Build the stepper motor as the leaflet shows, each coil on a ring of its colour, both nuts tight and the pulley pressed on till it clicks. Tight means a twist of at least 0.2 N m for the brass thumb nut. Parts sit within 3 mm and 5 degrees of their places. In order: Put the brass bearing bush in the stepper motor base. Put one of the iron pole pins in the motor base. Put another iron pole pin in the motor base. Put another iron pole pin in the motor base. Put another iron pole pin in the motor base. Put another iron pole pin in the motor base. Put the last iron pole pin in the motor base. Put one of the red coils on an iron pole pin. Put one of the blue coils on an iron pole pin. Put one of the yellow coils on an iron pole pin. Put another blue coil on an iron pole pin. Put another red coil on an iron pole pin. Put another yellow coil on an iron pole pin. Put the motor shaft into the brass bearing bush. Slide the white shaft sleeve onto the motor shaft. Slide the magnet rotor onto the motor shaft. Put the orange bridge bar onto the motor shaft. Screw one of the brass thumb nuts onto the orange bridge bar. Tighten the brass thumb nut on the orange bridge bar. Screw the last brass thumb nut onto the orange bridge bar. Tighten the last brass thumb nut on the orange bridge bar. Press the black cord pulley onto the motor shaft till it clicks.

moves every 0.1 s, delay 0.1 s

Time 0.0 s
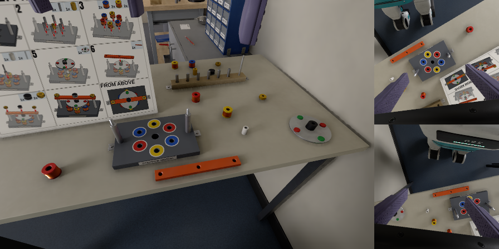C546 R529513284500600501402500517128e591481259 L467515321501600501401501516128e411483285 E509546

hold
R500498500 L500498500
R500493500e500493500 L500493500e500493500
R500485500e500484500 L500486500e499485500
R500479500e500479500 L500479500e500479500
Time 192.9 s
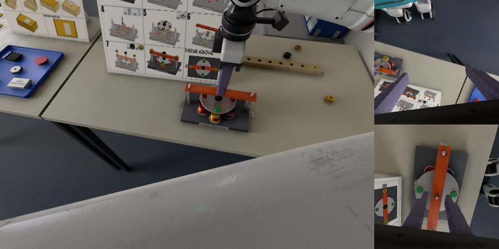C560 R528600341499600500481500402037e597537312 L435510305501600501403501476128e398478249 E486560

R548493504500486500500
R553504504500485500500
R554509505499486499500
R554511506499486499500e528498473
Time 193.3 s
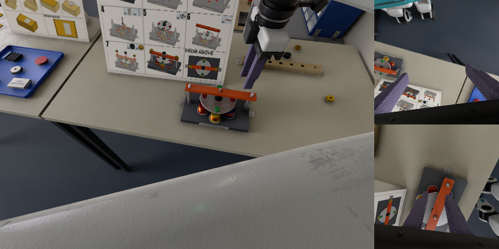C560 R548595343499600500502500400037e611535303 L435510305501600501403501476128e398478249 E486560

R555512506500485499500
R555511506500485500500
R555511506500485500500
R555509507501485500500
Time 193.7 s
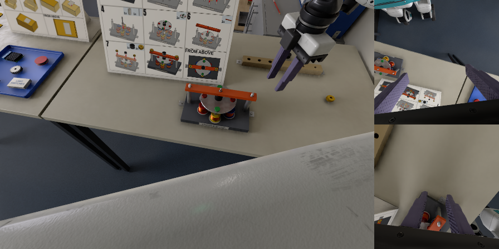C560 R572600346499600499524499403041e622535290 L435510305501600501403501476128e398478249 E486560

R556509505501485499500
R556509505500485499500
R554511506500485499500
R552511507500485500500
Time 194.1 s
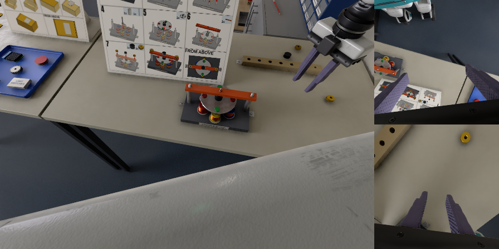C560 R597604348499600499545499411041e629535281 L435509305501600501403501476128e398478249 E486560

R553511505500485500500
R553513505501485499500
R551517505501486499500
R543519505501487499500
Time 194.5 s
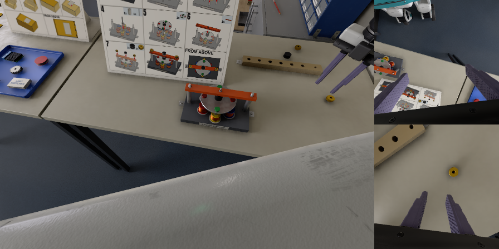C560 R620610351499600499564500423041e631536277 L435510305501600501403501476128e398478249 E486560

R529519504501490499500
R515516502500494499500
R505508501
hold
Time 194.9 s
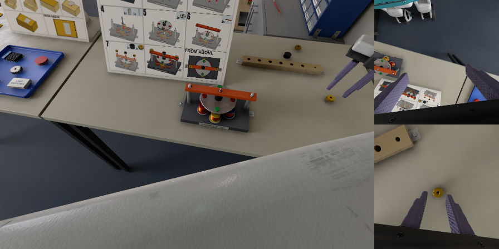C560 R634618352500600499575500434041e630537278 L435509305501600501403501476128e398478249 E486560

R500500501
hold
hold
R500507499
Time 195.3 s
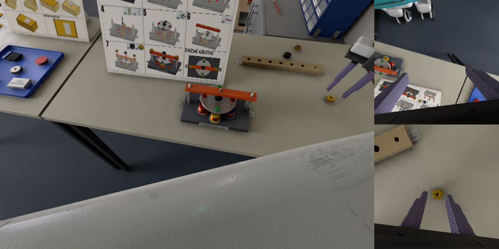C560 R634618352500600499575499434041e630538278 L435510305501600501403501476128e398478249 E486560

R501515498
R501517498e499499501
R501515499
R500511500
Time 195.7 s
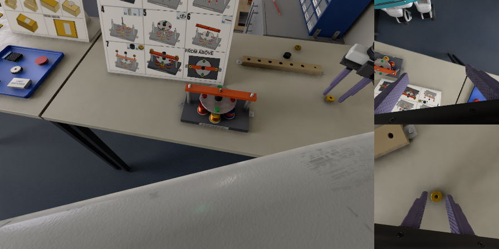C560 R635624352500600499575499434041e629538279 L435510305501600501403501476128e398478249 E486560

R500509500
R500505501
hold
hold
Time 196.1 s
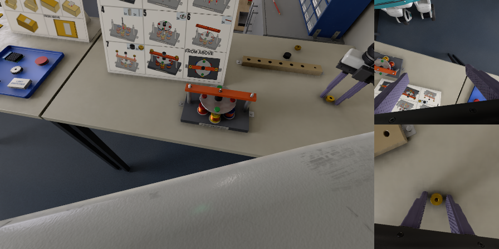C560 R635628352500600499575499434041e629539280 L435510305501600501403501476128e398478249 E486560

R500500500500500500460
R500500500500500500460
R500500500500500500460
hold
R500500500500500500475
hold
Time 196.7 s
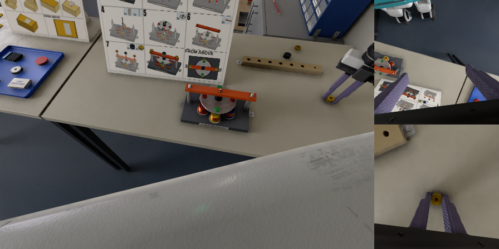C560 R635628352500600499575499434024e629539280 L435510305501600501403501476128e398478249 E486560

R498498499
R493492498500497500500
R486485497500494500500
R474482494500489500500
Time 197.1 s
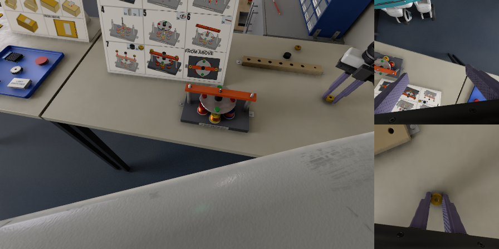C560 R633625351500600499577499436024e629538279 L435510305501600501403501476128e398478249 E486560

R463482492500484500500
R458484492500483501500
R457484493499483501500
R457484493499482501500
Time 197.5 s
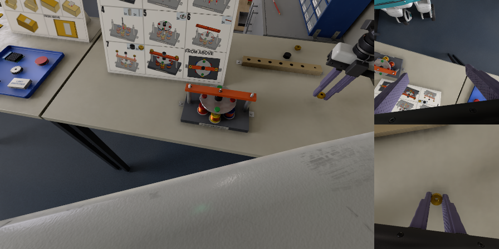C560 R617618348501600500590499455024e631536275 L435510305501600501403501476128e398478249 E486560

R456484494499482501500
R456484492499483500500
R456484492500483500500
R457484492500483501500
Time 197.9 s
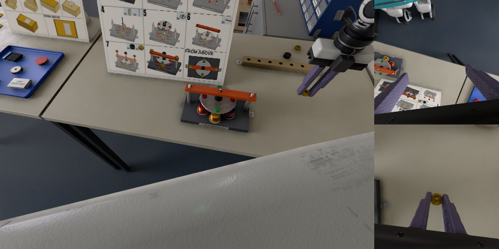C560 R597611345501600499598499481024e630536277 L435510305501600501403501476128e398478249 E486560

R457484492499482501500
R457485494499482500500e490497518
R457485495500483500500
R457484493500483500500
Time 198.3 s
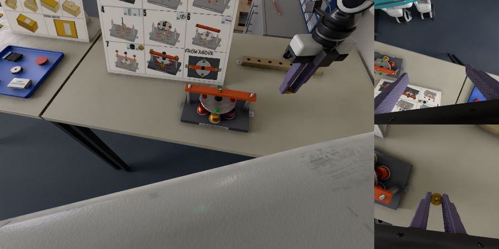C560 R578604342501600500600499509024e627536284 L435510305501600501403501476128e398478249 E486560

R456485491499483501500
R456487491499483501500
R458490491500484500500
R468498493500487500500
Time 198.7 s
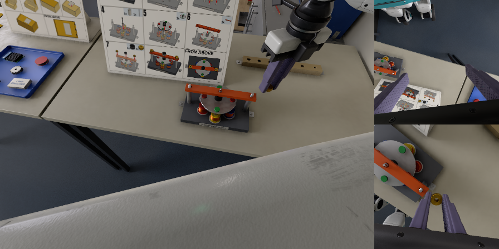C560 R558597339501600499594499534024e620535293 L435510305501600501403501476128e398478249 E486560

R480505496500491501500e492499509
R491505498
hold
R500500500500500500500
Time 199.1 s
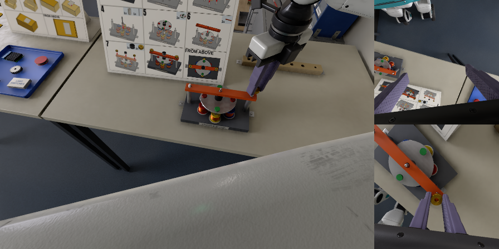C560 R551598337501600500590499544024e616535299 L435510305501600501403501476128e398478249 E486560

hold
hold
R500502501
R500504501
R500505501
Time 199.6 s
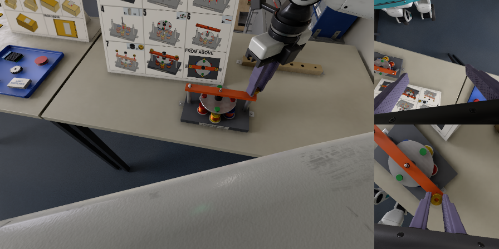C560 R551599337501600500590499544024e615535299 L435510305501600501403501476128e398478249 E486560

R501505500
R501505500
R500505500
R500505500
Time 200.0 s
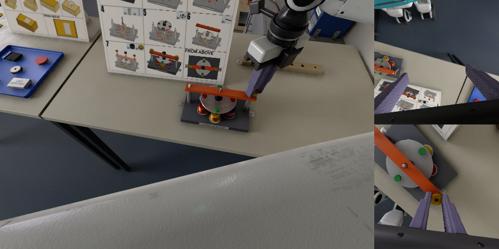C560 R551601337501600500590499544024e616536299 L435510305501600501403501476128e398478249 E486560

R500505500
R500504499
R500500500
hold
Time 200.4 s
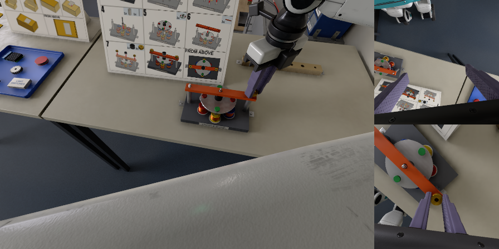C560 R551602338501600500590499544024e616536299 L435510305501600501403501476128e398478249 E486560

hold
hold
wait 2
R500499499500504500500
R500499499500523500500
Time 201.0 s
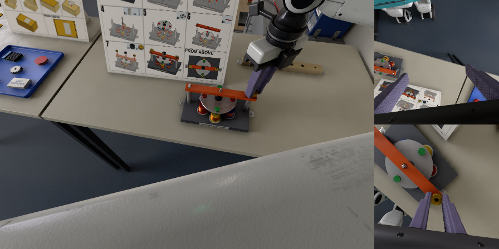C560 R551602338501600500590499543024e615536299 L435510305501600501403501476128e398478249 E486560

R500499499499543500500
R500499499500552500500
R500499499500554500500
R500499499500555500500e500498500
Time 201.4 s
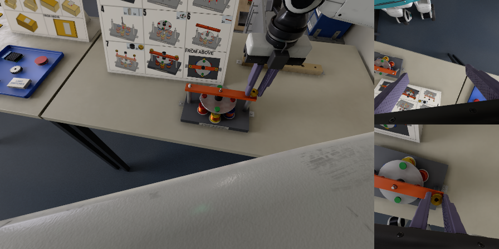C560 R551602337501600500598499481024e615537298 L435510305501600501403501476128e398478249 E486560

R500499499500555500500
R500499499500554500500
R500499500500554500500
R500499500500555500500e499498501
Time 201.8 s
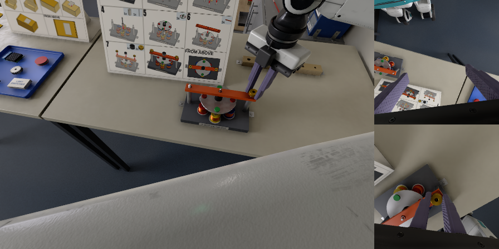C560 R552602337500600499552499415024e615537298 L435510305501600501403501476128e398478249 E486560

R499499500500555500500
R499499500500554500500
R499499500500554500500
R499499500500554500500
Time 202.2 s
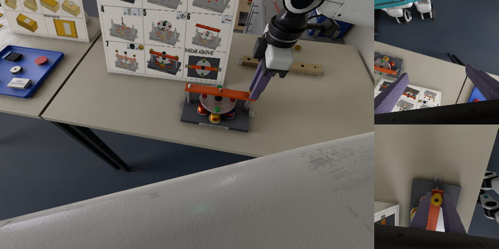C560 R551602337500600499472499404024e615537299 L435510305501600501403501476128e398478249 E486560

R499499501500555500500e499498501
R499500501501555500500
R500500501501554500500
R500500501500554500500
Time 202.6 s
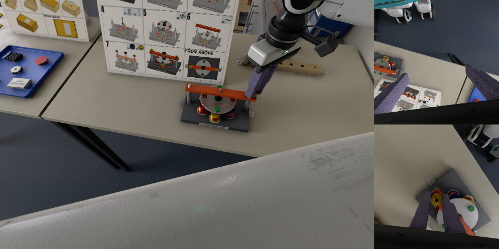C560 R551602336500600500410500456024e615537299 L435510305501600501403501476128e398478249 E486560

R500500501500555500500
R500500502501555500500e500498500
R500499502501554500500
R500499501501554500500
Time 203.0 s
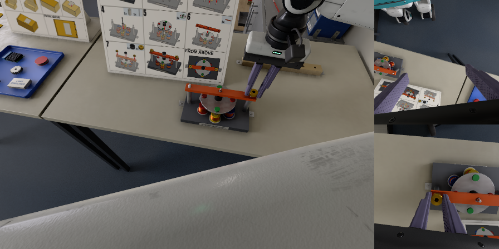C560 R551602337500600500407500537024e615538299 L435510305501600501403501476128e398478249 E486560

R500500501500555500500
R500500501500555500500
R500500501501555499514e500498500
R501500501500554499511
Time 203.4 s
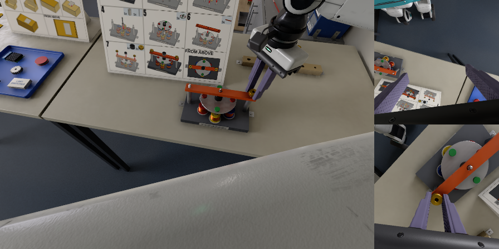C560 R550602337500600500465500594024e615538299 L435510305501600501403501476128e398478249 E486560

R501500500500550500500
R501500500500532500500
hold
hold
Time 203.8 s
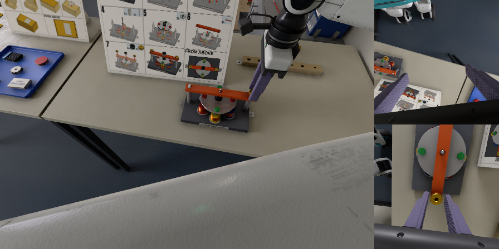C560 R551602337501600500523500597035e615538299 L435510305501600501403501476128e398478249 E486560

R499500500500500500500
hold
R500500500
hold
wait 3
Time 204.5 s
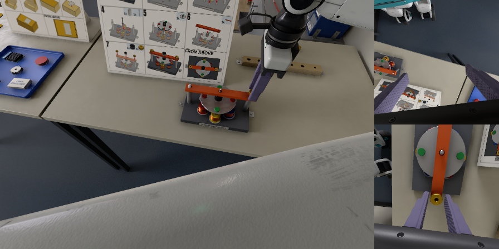C560 R551602337501600500523500597035e615538299 L435510305501600501403501476128e398478249 E486560

hold
R501499499
hold
R500500500
hold
R500500500500496500500
R500500500500477500500
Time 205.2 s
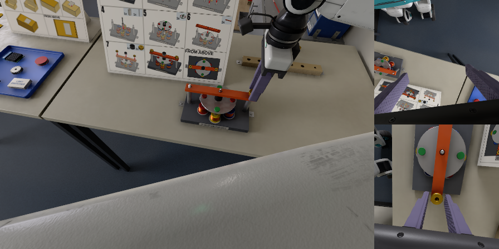C560 R551602337501600500523500597035e615538298 L435510305501600501403501476128e398478249 E486560

R500500501500457500500
R499500501500448500500e501497500
R499500500500446500500
R500499499500445500500
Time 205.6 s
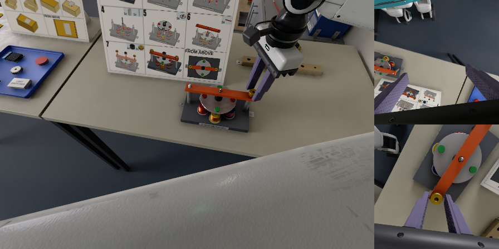C560 R551602337501600501469500595035e615538299 L435510305501600501403501476128e398478249 E486560

R500500499500446500500
R500501500500446500500
R500501501500446500500e499497501
R500500501500446500500
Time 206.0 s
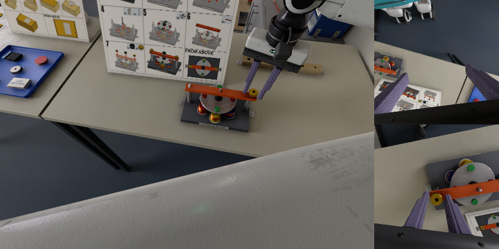C560 R551602337500600501409499541035e615538298 L435509305501600501403501476128e398478249 E486560

R500499500500446500500
R500500500500446500500
R500500500500446500500
R500500500500446500500e499498501
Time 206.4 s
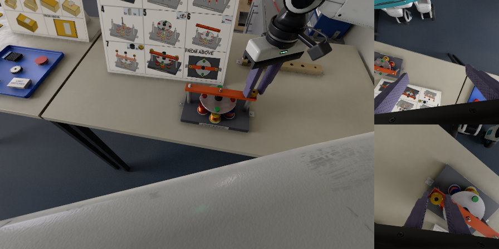C560 R551602337499600500408499461035e615537299 L435510305501600501403501476128e398478249 E486560

R500500500500445500500
R500500500500445500500
R500501499500446500500
R500501500501446500500e500497500
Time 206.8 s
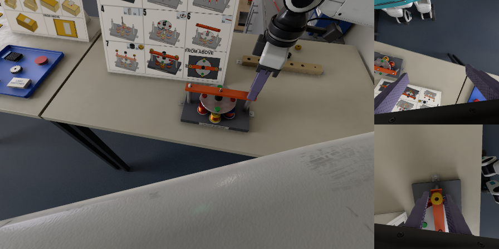C560 R551602337499600499467499406035e615537299 L435509305501600501403501476128e398478249 E486560

R500500500501446500500
R500500500500446500500
R500500500500446500500
R500500500500446500500
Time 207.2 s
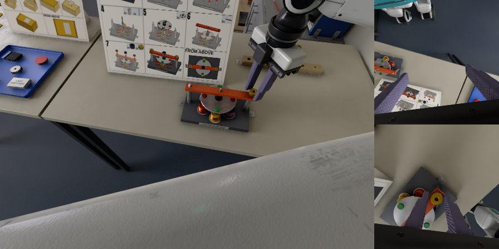C560 R551602337500600499547499412035e615537299 L435509305501600501403501476128e398478249 E486560

R500500500500446500500
R500500500500446500500e500497500
R501500500500446500500
R500500500500446500500
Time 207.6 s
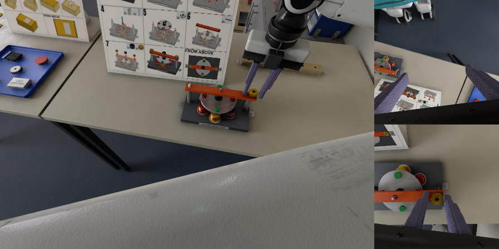C560 R551602337500600499597499475035e615537299 L435510305501600501403501476128e398478249 E486560

R500500500500446500465
R500500500500446500500
R500501500500450500500e501497499
R500500500500469500500
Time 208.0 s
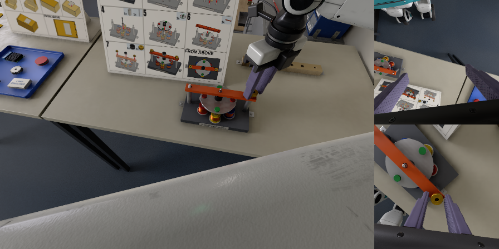C560 R551602337501600500584499554035e615537299 L435510305501600501403501476128e398478249 E486560

R500500500500489500500
hold
hold
hold
